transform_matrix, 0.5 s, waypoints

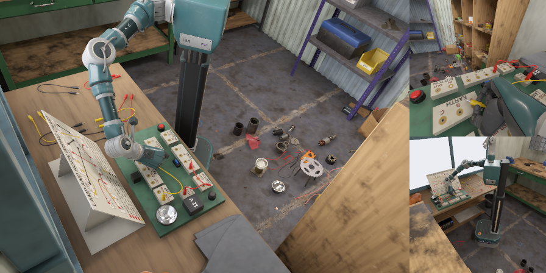R 486 -19 817, -53 -1 -85, -3 100 1, 1, tips 18 35 106, 19 56 108, 7 45 63, -10 43 56, -22 42 51. Base. Camera 1211 182 1791, -67 -3 -74, -19 97 14
matrix: -0.850 -0.025 -0.526 0.486 -0.025 1.000 -0.007 -0.019 0.526 0.008 -0.851 0.817; gripper: 0.001; thumb: 0.018 0.035 0.106; index: 0.019 0.056 0.108; middle: 0.007 0.045 0.063; ring: -0.010 0.043 0.056; little: -0.022 0.042 0.051
base: 0.000 0.000 0.000

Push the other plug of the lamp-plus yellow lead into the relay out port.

matrix: -0.850 -0.025 -0.526 0.485 -0.025 1.000 -0.006 -0.019 0.526 0.008 -0.850 0.837; gripper: 0.000; thumb: 0.018 0.037 0.105; index: 0.020 0.052 0.106; middle: 0.007 0.045 0.064; ring: -0.010 0.043 0.057; little: -0.021 0.041 0.052
